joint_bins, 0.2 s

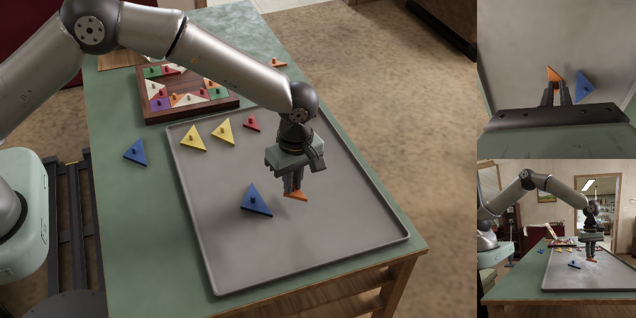R joints 0 51 -16 76 15 56 61, 662 -100 71, 0 0 -100, -98 -19 0, 11. Torso joints 484. Base. Camera 395 -687 800, 18 68 -71, 95 -29 -5

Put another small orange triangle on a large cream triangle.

119 119 130 135 125 128 128 0 128 128 128 128
